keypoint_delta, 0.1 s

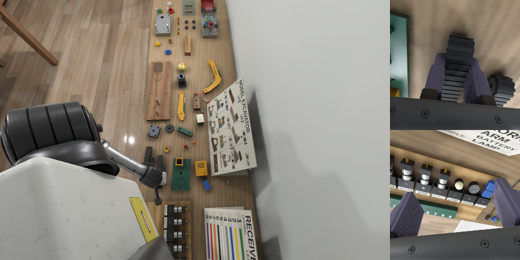R 30 728 -314, -1 100 -2, 50 -1 -86, 94. L -179 907 81, 0 100 0, -100 0 -3, 25. Base. Head 61 69. Camera 938, 0 93 36, 100 0 0

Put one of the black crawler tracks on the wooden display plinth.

R500500500500500500500500500 L499498501512499501490499501 E499500
